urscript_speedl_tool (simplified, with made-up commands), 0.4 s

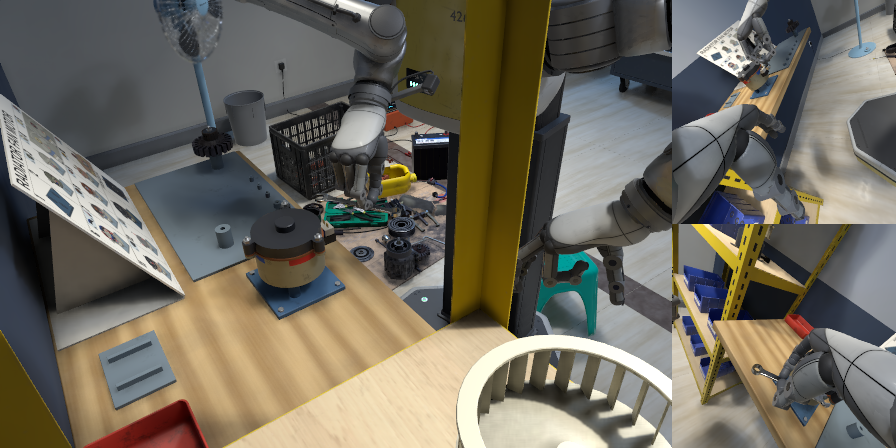R 12 447 700, 2 99 -17, -46 -14 -88, 0, tips 18 43 123, 20 60 124, 7 49 68, -11 47 61. L 266 501 549, 0 100 1, 95 0 -31, 104, tips 9 10 133, 26 -112 134, 7 -112 135, -11 -43 71. Base. Camera 553, -5 56 82, 100 8 0

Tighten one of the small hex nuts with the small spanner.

right: speedl(in_tool([0.052, 0.036, 0.027, -0.01, -0.10, 0.44]), a=5)
right: rq_move(255)
right: set_thumb([0.000, 0.000, 0.000])
right: set_index([0.000, 0.000, 0.000])
right: set_middle([0.000, 0.000, 0.000])
right: set_ring([0.000, 0.000, 0.000])
left: speedl(in_tool([0.000, 0.000, 0.000, 0.00, 0.00, 0.00]), a=5)
left: rq_move(1)
left: set_thumb([0.000, 0.000, 0.000])
left: set_index([0.000, 0.000, 0.000])
left: set_middle([0.000, 0.000, 0.000])
left: set_ring([0.000, 0.000, 0.000])
set_base([0.000, 0.000, 0.000])
